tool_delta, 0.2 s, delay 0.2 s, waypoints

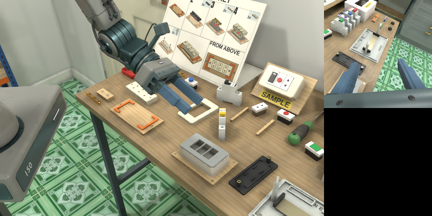R 27 408 539, 69 48 -54, -40 -36 -84, 66. Camera 636, -5 61 79, 100 9 0

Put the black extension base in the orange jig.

R501469547527492485500
